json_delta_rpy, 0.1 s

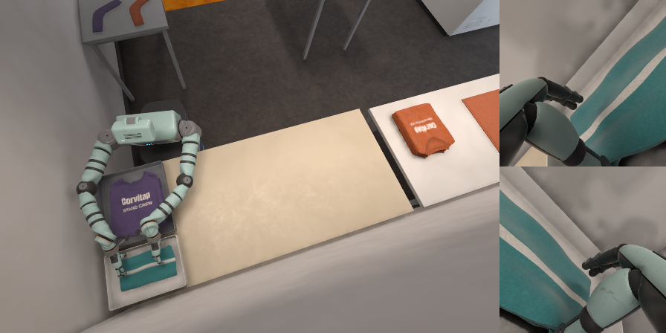R 838 -171 66, 21 2 -98, 97 9 21, 81, tips 13 -11 103, 18 88 105, 3 89 105. L 808 11 66, 21 3 -98, -97 -11 -22, 81, tips 13 11 103, 18 -89 104, 4 -90 106. Base. Camera 866 449 1430, -34 7 -94, 14 99 3

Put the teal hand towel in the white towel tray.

{"right": {"position": {"x": 0.1, "y": 0.0, "z": 5.2}}, "left": {"position": {"x": -0.9, "y": 0.9, "z": 5.0}}}
